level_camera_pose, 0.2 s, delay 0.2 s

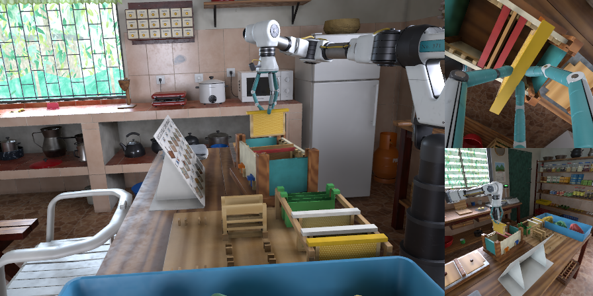R 168 201 1280, 0 100 0, -18 0 98, 18, tips 0 -16 200, 12 9 199, -12 9 199. Base. Camera 496, -1 26 97, 100 4 0
R542550570500600500482500598018t500500500i500500500m500500500 B500500500

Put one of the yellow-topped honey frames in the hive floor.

R542554571500600500482500598003t500520493i495487496m505486496
